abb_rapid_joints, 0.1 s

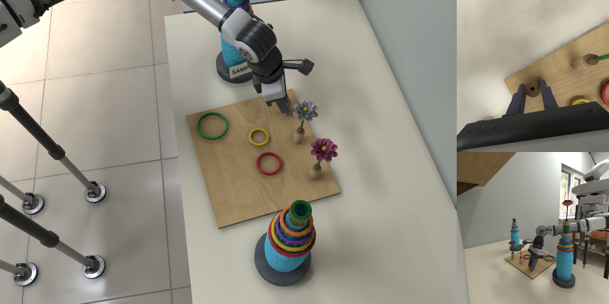R joints -40 90 100 88 104 65 -44, 878 -46 36, 34 -5 -94, -14 -99 0, 29. Torso joints 634. Camera 682 -585 817, 4 47 -88, 99 -14 -3
MoveAbsJ [-40.0,89.9,99.8,88.0,103.8,65.2,-44.3], vmax, fine, tool0;
g_MoveTo 29.0;
Set_torso [633.8];

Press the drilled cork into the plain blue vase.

MoveAbsJ [-40.1,90.4,99.3,88.2,103.2,65.7,-44.2], vmax, fine, tool0;
g_MoveTo 0.1;
